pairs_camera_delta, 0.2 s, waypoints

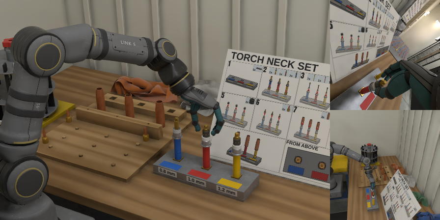R 101 45 1354, 5 89 44, 93 11 -34, 29, tips 13 19 105, 18 60 105, 4 60 106. Base. Camera 792, -5 -89 -45

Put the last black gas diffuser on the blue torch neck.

position x=-17 y=-35 z=+8 rotation rx=-0.2 ry=-0.2 rz=-0.1 thumb thumb_x=+0 thumb_y=-1 thumb_z=+0 index index_x=+0 index_y=+0 index_z=+0 middle middle_x=+0 middle_y=+0 middle_z=+0 | base forward=+0 left=+0 turn_left=+0.0
